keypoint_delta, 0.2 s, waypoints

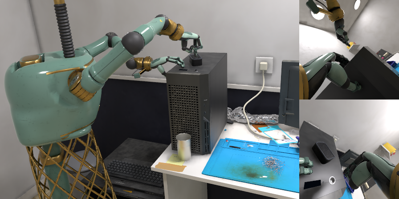R 149 337 1262, 23 97 8, 92 -24 32, 0, tips 17 37 68, 14 40 105, 5 37 63. L 74 426 1329, 73 66 -17, -65 75 15, 63, tips 13 -3 105, 18 -79 105, 4 -79 105. Camera 1520, -4 38 93, 100 9 0

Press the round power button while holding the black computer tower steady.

R501498500500501500500500500t500500500i500500500m500499500 L503503500507490498489513503t501494500i500505500m500504500
